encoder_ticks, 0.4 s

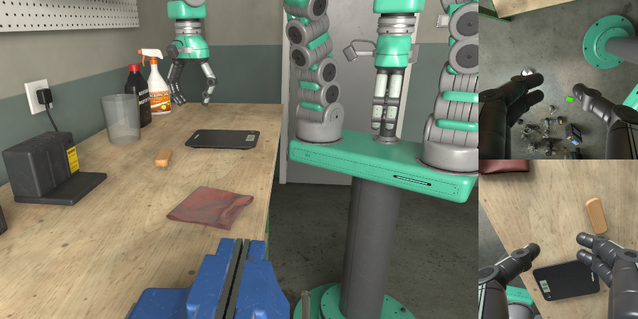R joints 16 8 -6 17 11 30 60, 595 -279 188, 0 0 -100, 32 -95 0, 44, tips 0 -31 145, 12 30 147, -12 30 147. L joints 3 3 -9 22 18 28 15, 512 149 187, 1 0 -100, -96 -29 -1, 35, tips 0 26 146, 12 -25 147, -12 -25 147. Camera 1176 350 359, -71 -60 -36, -64 77 -2
2228,2134,1978,2237,2179,2391,2734,44,0,-31,145,12,30,147,-12,30,147,2083,2082,1945,2295,2253,2366,2217,35,0,26,146,12,-25,147,-12,-25,147

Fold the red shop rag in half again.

done
